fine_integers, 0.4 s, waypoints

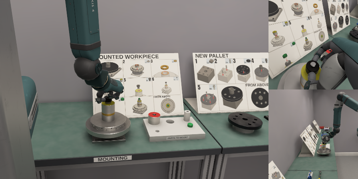R 461 -299 144, 49 14 -86, 26 -96 0, 14, tips 13 27 106, 21 66 109, 6 45 63. Camera -328 -173 483, 90 -26 -35, -27 -96 3
46075,-29905,14381,-29353,-3914,-8090,1353,1317,2727,10637,2055,6636,10887,621,4523,6306

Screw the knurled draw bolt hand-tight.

46089,-29972,14241,-29462,-4961,-6904,1964,1207,2164,10731,2048,7182,10898,622,4485,6300
